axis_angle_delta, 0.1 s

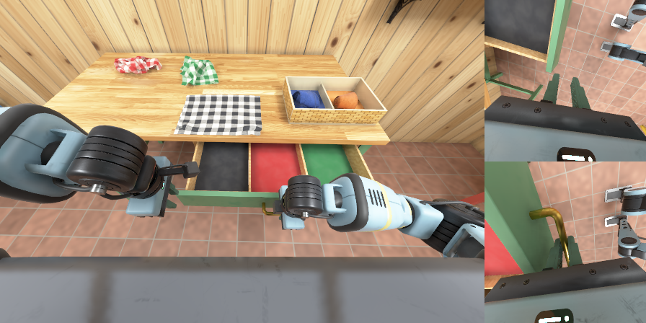R 366 -131 712, 11 1 -99, -99 1 -11, 12. L 360 177 861, 14 0 -99, -99 -1 -14, 24. Base. Head 0 55. Camera 204 1 1245, 57 0 -82, 0 -100 0

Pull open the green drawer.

right position: -0.7 -0.4 -0.2; rotation: -0.80 0.60 -0.02 0.7; gripper: 0.9
left position: 0.0 -0.1 0.0; rotation: 0.80 0.26 0.53 0.1
base: 0.0 0.0 0.0
